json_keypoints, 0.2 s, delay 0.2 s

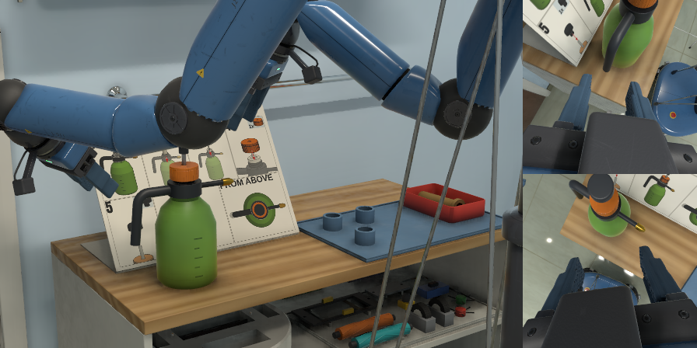R 492 47 314, 37 24 -90, 53 -85 0, 70. L 583 275 215, 15 -69 -71, -98 -18 -3, 44. Base. Camera -645 895 594, 76 -60 -26, -62 -78 -1
{"right": {"points": [447.8, 18.8, 421.9, 468.2, 85.2, 314.1, 516.3, 8.9, 313.9]}, "left": {"points": [565.5, 358.3, 299.4, 551.5, 269.6, 213.5, 614.9, 281.0, 215.6]}, "base": [0.0, 0.0, 0.000]}

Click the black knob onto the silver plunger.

{"done": true}
